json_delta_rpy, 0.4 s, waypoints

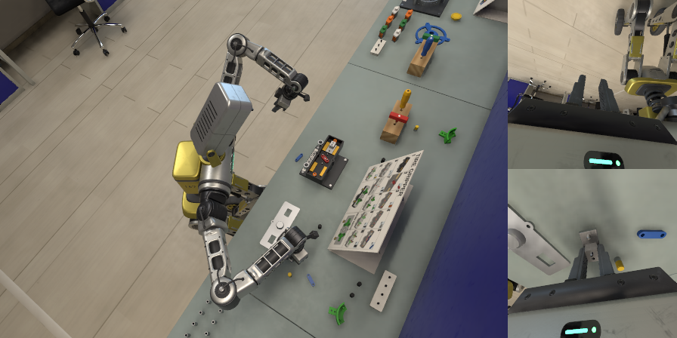R 340 -332 36, -8 -7 -99, 67 -75 -1, 20. L 273 319 144, -51 13 -85, -25 -97 0, 26. Base. Camera 375 -619 1316, -14 46 -88, 99 5 -13

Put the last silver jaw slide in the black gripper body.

{"right": {"position": {"x": 33.9, "y": 106.0, "z": 114.7}, "rotation": {"roll": -0.1, "pitch": 0.0, "yaw": 6.8}, "grip": 0.00}, "left": {"position": {"x": -0.2, "y": 0.2, "z": 0.0}}}
